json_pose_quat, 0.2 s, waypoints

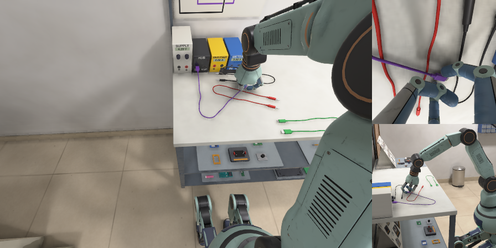R 534 -74 0, 21 -20 -96, 68 -67 29, 32, tips 0 29 102, 19 11 133, -19 11 132. Base. Camera 74 205 451, 55 -4 -84, -7 -100 0
{"arm": {"position": [0.534, -0.074, 0.000], "rotation": [0.134, 0.911, 0.384, 0.060], "gripper": 0.032, "thumb": [0.000, 0.029, 0.102], "index": [0.019, 0.011, 0.133], "middle": [-0.019, 0.011, 0.132]}, "base": [0.000, 0.000, 0.000]}

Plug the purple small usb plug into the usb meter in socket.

{"arm": {"gripper": 0.024, "thumb": [0.000, 0.029, 0.101], "index": [0.012, 0.007, 0.131], "middle": [-0.012, 0.007, 0.130]}}
